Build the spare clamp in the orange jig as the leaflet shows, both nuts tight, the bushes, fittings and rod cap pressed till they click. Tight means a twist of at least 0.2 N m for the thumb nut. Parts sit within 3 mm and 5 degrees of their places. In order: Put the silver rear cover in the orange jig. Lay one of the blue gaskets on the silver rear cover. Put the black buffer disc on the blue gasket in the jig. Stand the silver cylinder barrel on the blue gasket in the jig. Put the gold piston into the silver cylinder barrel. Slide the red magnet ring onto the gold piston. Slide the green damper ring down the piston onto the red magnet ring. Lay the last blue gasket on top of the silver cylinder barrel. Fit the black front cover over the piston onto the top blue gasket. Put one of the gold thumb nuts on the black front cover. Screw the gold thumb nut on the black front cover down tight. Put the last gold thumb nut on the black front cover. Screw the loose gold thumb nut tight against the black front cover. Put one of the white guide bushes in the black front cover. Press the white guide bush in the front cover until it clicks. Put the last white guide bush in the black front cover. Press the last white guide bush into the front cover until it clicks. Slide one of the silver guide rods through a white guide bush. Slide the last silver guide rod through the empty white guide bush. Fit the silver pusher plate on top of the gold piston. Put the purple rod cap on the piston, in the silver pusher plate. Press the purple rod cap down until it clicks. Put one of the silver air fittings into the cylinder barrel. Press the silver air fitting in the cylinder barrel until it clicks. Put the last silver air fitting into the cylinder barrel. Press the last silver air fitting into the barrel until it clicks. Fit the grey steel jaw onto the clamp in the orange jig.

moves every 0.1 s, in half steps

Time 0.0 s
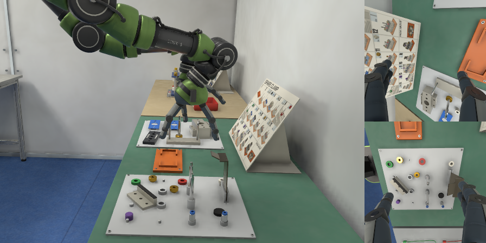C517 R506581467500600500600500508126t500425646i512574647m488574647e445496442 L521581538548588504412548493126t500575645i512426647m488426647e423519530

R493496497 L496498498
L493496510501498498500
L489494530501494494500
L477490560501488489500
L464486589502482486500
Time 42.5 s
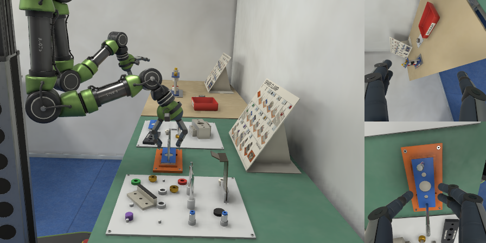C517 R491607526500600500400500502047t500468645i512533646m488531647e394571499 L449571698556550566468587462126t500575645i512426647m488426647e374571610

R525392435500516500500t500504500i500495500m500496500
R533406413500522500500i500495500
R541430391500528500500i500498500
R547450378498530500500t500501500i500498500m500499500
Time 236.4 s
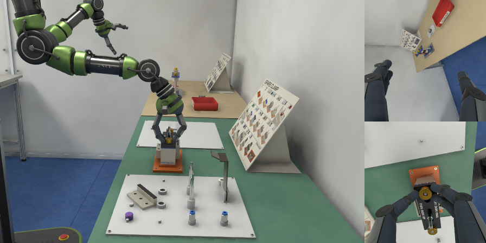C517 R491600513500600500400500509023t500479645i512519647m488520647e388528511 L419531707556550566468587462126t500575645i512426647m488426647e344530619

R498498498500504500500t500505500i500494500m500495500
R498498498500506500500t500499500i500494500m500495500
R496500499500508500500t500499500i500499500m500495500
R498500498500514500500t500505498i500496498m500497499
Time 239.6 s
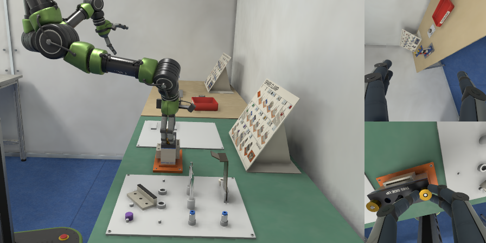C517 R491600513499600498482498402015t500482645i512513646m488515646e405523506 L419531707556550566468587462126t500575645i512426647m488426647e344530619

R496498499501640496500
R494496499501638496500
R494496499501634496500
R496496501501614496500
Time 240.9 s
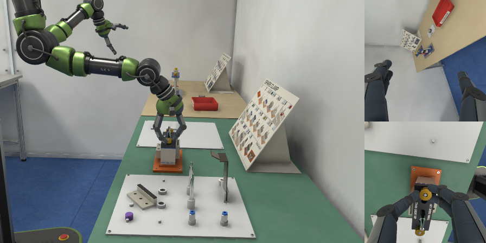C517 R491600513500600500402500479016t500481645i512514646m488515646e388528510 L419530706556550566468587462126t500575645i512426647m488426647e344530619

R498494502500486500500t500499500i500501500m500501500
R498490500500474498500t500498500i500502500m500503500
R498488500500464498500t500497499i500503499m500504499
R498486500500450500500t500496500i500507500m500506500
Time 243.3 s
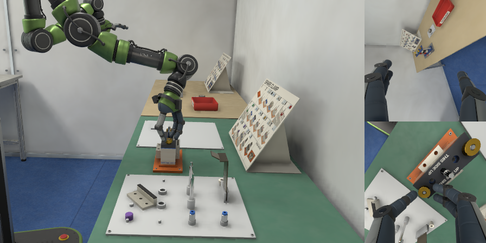C517 R491598513500600501559499581031t500476645i512523646m488523646e421514516 L419531707556550566468587462126t500575645i512426647m488426647e344530619

R496498499498358498500
R498498498498358498500
R498498498498358498500
R498498498498358498500
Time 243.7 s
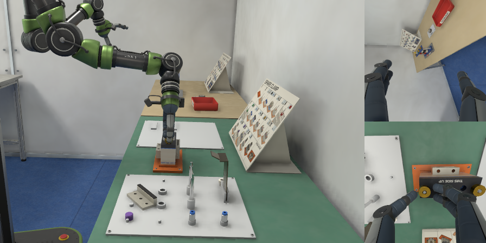C517 R491598513499600501484499599031t500476645i512523646m488523646e407522516 L419531707556550566468587462126t500575645i512426647m488426647e344530619

R498498498498358498500
R498498498500360498500
R498498498501362496500
R498498498501366496500
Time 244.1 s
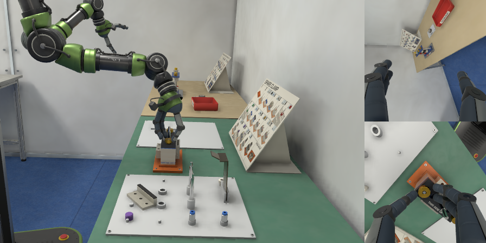C517 R490598513498600500419498558031t500476645i512523646m488523646e394527513 L419531707556550566468587462126t500575645i512426647m488426647e344530619

R500500498501388496500
R502504498501414496500
R502508498501442496500
R502510498501464496500
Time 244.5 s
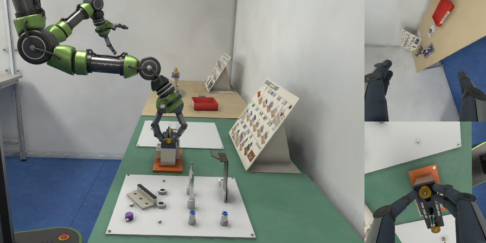C517 R491599513499600499401499517031t500476645i512523646m488523646e389528511 L419530706556550566468587462126t500575645i512426647m488426647e344530619

R500508498502480498500
hold
hold
hold
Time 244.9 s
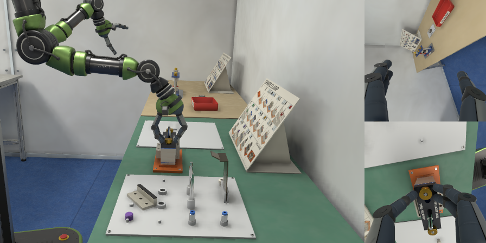C517 R491600513500600500400500508031t500476645i512523646m488523646e388528511 L419531707556550566468587462126t500575645i512426647m488426647e344530619

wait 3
Rt500504500i500496500m500496500
R498498500500502500500
R498498498500504500500t500504500i500496500m500496500
Rt500504500i500496500m500496500
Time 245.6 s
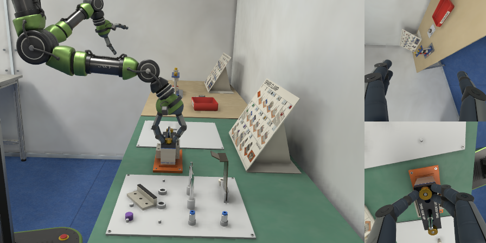C517 R491600513500600500400500509024t500479645i512520646m488520646e388528511 L419531707556550566468587462126t500575645i512426647m488426647e344530619

R498498498500506500500t500504500i500496500m500496500
R498498500500506500500t500499500i500496500m500496500
R498500500500514500500i500496500m500495500
R498500498500524500500i500499500m500501500
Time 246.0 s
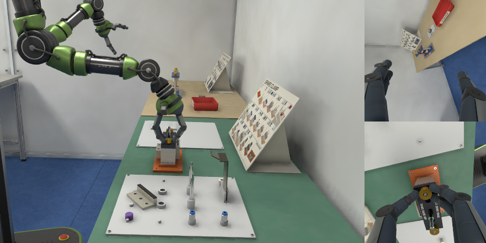C517 R491600513500600500401500515020t500479645i512516646m488516647e388528511 L419531707556550566468587462126t500575645i512426647m488426647e344530619

R498500500500546500500t500509497i500496498m500495498
R498500500500566500500t500518494i500491497m500490496
R498500500500594500500t500523491i500487495m500484494
R498500500500616500500i500487495
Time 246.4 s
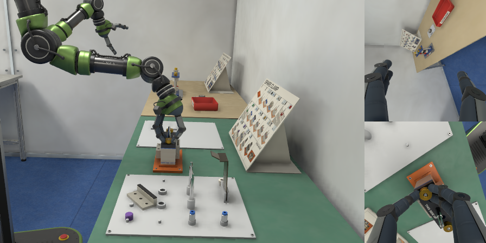C517 R491601513499600501414499551016t500482645i512514646m488515646e391528512 L419530706556550566468587462126t500575645i512426647m488426647e344530619

R498498500498632500500
R498498500498638498500
R498498500498640498500
R498498502498640500500
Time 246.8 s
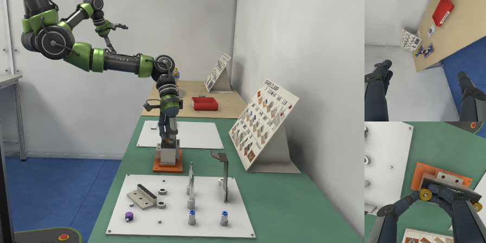C517 R491601513501600501472499596015t500482645i512514645m488515646e401524515 L419530706556550566468587462126t500575645i512426647m488426647e344530619

R500498502498640500500
R500498500498640502500
R500498500498640502500
R500498500498640502500
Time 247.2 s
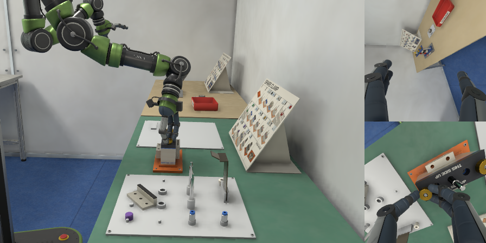C517 R490601513501600500548499588015t500482645i512514645m488515646e416518517 L418530706556550566468587462126t500575645i512426647m488426647e344530619

R500498500500638502500
R500498500500638502500
R500496500502640502500
R500496498502640502500
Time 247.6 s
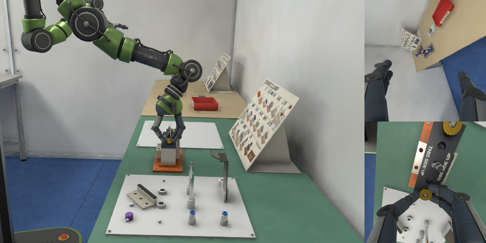C517 R491601513501600499595499530015t500482645i512514645m488515646e427510514 L419531707556550566468587462126t500575645i512426647m488426647e344530619

R498498498502640502500
R498498498502640502500
R498498498502640500500
R498498498502640500500
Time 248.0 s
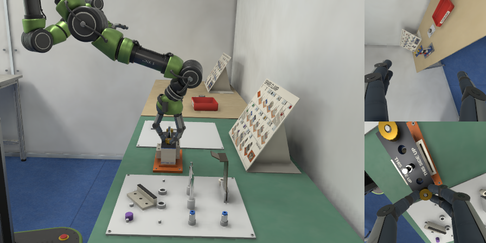C517 R491601513501600498589499455015t500482645i512514645m488515646e427510509 L419531707556550566468587462126t500575645i512426647m488426647e344530619

R498498498504640499500
R497498496504642499500
R497498496504642499500
R497498496504642499500
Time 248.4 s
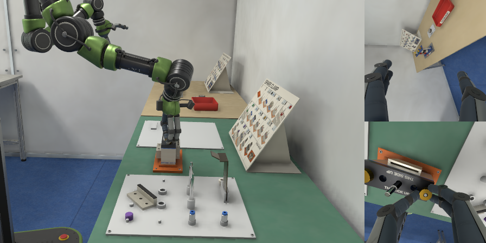C517 R491601513500600498532499405015t500482645i512514645m488515646e416517505 L419531707556550566468587462126t500575645i512426647m488426647e344530619

R496498499502640498500
R496498499502640498500
R496498499502640498500
R496498499502640498500
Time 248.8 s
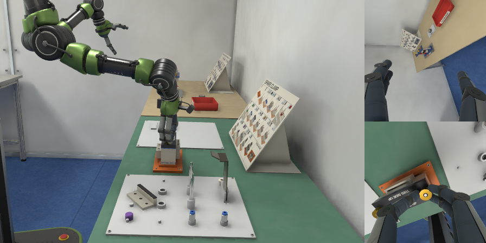C517 R491601513498600499456498410015t500482645i512514645m488515646e402524506 L419531707556550566468587462126t500575645i512426647m488426647e344530619

R494498499501640496500
R494496499501636496500
R496496499501616494500
R498496500501590494500
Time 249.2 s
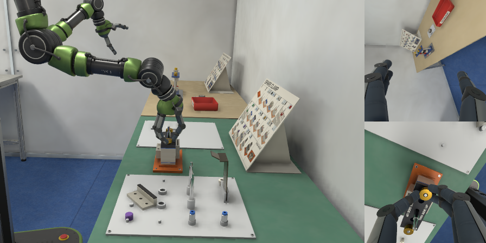C517 R491601513499600500408499461015t500482645i512514645m488515646e391527509 L419531707556550566468587462126t500575645i512426647m488426647e344530619

R498496500501556496500
hold
hold
hold
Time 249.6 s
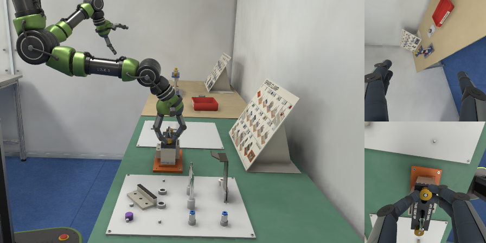C517 R491601513500600500402500478015t500482645i512514645m488515646e389528510 L419530706556550566468587462126t500575645i512426647m488426647e344530619

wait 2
Rt500510496i500494498m500492497
R496496501500494500500t500501500i500499500m500499500
R498494500500484500500t500499500i500501500m500502500
R498490500500474498500t500498500i500503500m500503500
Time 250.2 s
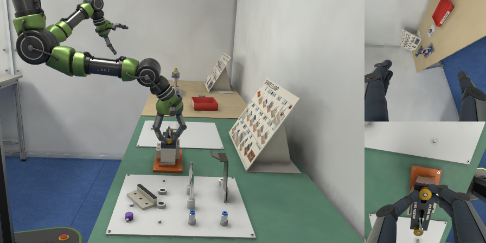C517 R491600513500600500403500475018t500480645i512515646m488516646e389528510 L419530706556550566468587462126t500575645i512426647m488426647e344530619

R498486500500462498500t500497500i500504500m500504500
R498484500500450500500i500504500m500504500
R498488500500422500500t500497500
R500494498500394500500t500499500i500503500m500504500
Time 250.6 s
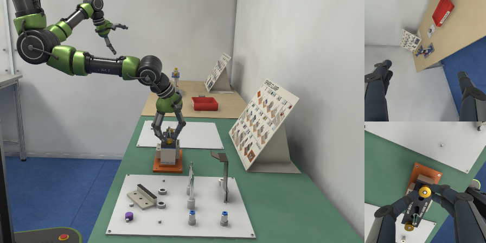C517 R490599513500600500410500456025t500477645i512519646m488520646e390528509 L418531707556550566468587462126t500575645i512426647m488426647e344530619

R500496498500374500500i500503500
R502498500502364500500i500503500
R502496500502360500500
R500496500502358502500t500499500
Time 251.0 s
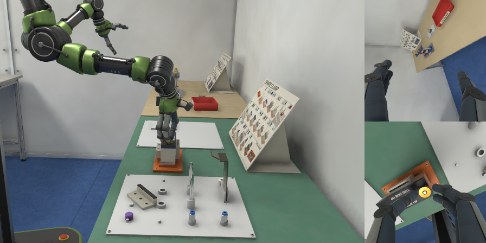C517 R491599513500600499467499405029t500476645i512522646m488523646e401525506 L419531706556550566468587462126t500575645i512426647m488426647e344530619

R500496500502358502500
R498496500502360502500
R498498500500360502500
R496498501500360502500
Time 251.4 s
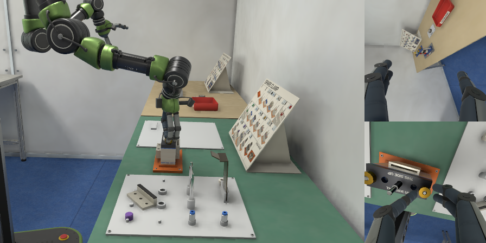C517 R491598513501600499535499406030t500475645i512523646m488523646e415518505 L419531706556550566468587462126t500575645i512426647m488426647e344530619

R496496503501358504500
R496496503499358504500
R496496501498358502500
R496496501498360502500
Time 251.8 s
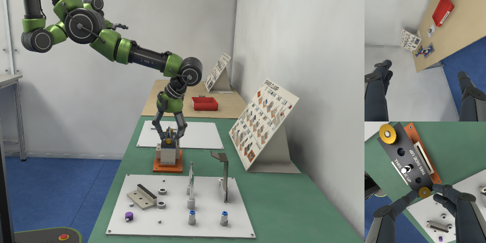C517 R491599513501600500595499468030t500475645i512523646m488523646e426511509 L419531706556550566468587462126t500575645i512426647m488426647e344530619

R496496501498360502500
R496496501498360502500
R496498499498358500500
R496498499498358500500
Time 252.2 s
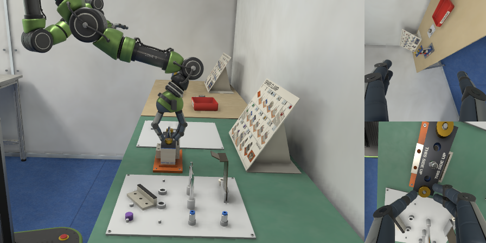C517 R491598513501600501590499544030t500475645i512523646m488523646e426511514 L419531707556550566468587462126t500575645i512426647m488426647e344530619

R498498500498358500500
R496498501496358501500
R496498499496358499500
R496498499498358498500
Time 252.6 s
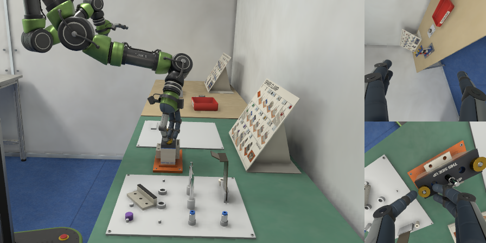C517 R491598513500600501532499595030t500475645i512523646m488523646e414518517 L419531707556550566468587462126t500575645i512426647m488426647e344530619

R496498499498360498500
R498498498498360498500
R498498498500360498500
R498498498500360498500
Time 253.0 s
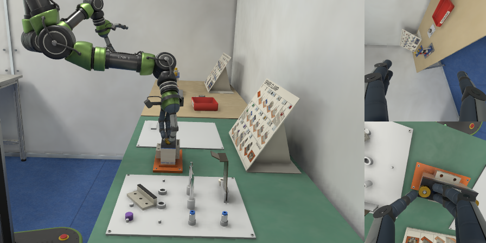C517 R491598513499600500455499590030t500475645i512523646m488523646e400525515 L419531707556550566468587462126t500575645i512426647m488426647e344530619

R498498498500360498500
R500500498501366496500
R502502498501388496500
R502506498501414496500
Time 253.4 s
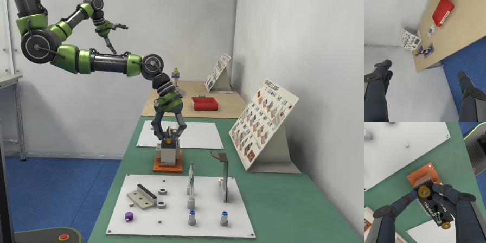C517 R490599513498600499407499536030t500475645i512523646m488523646e390528512 L419531707556550566468587462126t500575645i512426647m488426647e344530619

R502510498501444496500
R500510498502464498500
R500508498502480498500
hold
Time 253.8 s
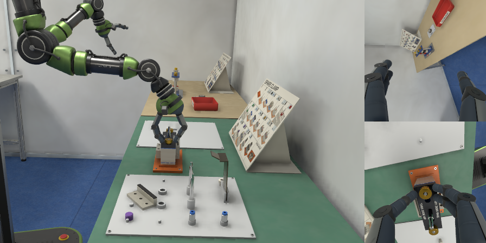C517 R491600513500600499401500511030t500475645i512523646m488523646e388528511 L419531707556550566468587462126t500575645i512426647m488426647e344530619

hold
hold
hold
Rt500503500i500498500m500497500
R498498498500502500500t500505500i500496500m500495500
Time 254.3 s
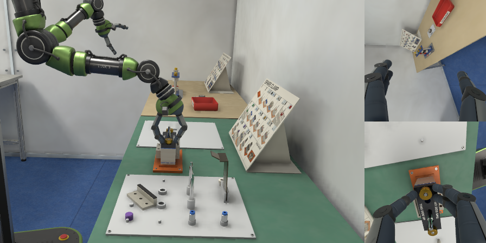C517 R491600513500600500400500508030t500476645i512523646m488523646e388528511 L419531707556550566468587462126t500575645i512426647m488426647e344530619

R498498498500504500500
Rt500505500i500496500m500495500
R498498500500506500500t500505500i500496500m500495500
R498500500500508500500t500499500i500496500m500495500
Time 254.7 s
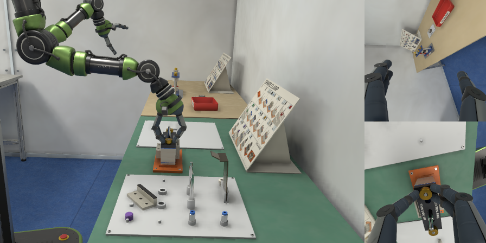C517 R491600513500600500401500510020t500480646i512518646m488518647e388528511 L419531707556550566468587462126t500575645i512426647m488426647e344530619

R498500500500514500500t500499500i500496501m500500499
R498500498500524500500t500502499i500501500m500499499
R498500498500544500500t500513496i500495498m500492497
R498500500500566500500t500521492i500489495m500486495
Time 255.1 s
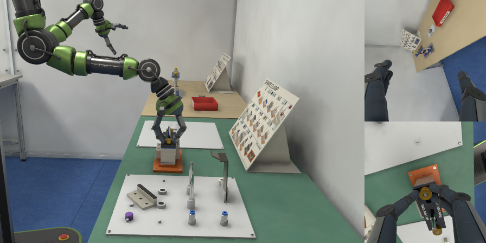C517 R491601513500600500403500523019t500480645i512516646m488517646e389528511 L419531707556550566468587462126t500575645i512426647m488426647e344530619

R498500500500592500500t500518493m500487496
R496498501500614500500t500519492i500488496m500486495
R496498501500628500500t500521491i500487495m500484494
R498498500498634498500t500523489i500485494m500482493
